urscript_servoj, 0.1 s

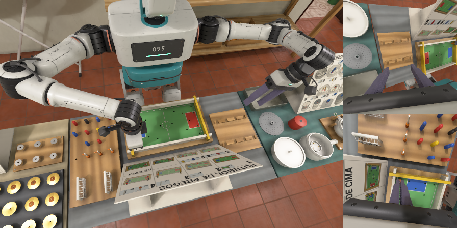R joints 113 36 -106 105 -73 83 -24, 434 -144 47, 0 0 -100, -100 0 0, 3. L joints 99 78 -74 100 115 -105 30, 390 363 139, 0 -34 -94, 0 -94 34, 76. Torso joints 254. Base. Camera 672 -116 747, -43 18 -89, 23 97 8
servoj([1.9658, 0.6297, -1.8468, 1.8396, -1.2758, 1.4551, -0.4242]) # right
rq_move(248) # right
servoj([1.7294, 1.3614, -1.2890, 1.7402, 2.0097, -1.8352, 0.5217]) # left
rq_move(103) # left
set_torso([0.254])
set_base([0.000, 0.000, 0.0000])

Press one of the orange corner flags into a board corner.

servoj([1.9508, 0.6296, -1.8543, 1.8418, -1.2899, 1.4414, -0.4223]) # right
rq_move(255) # right
servoj([1.7286, 1.3591, -1.2897, 1.7379, 2.0089, -1.8351, 0.5213]) # left
set_base([0.000, 0.000, 0.0001])
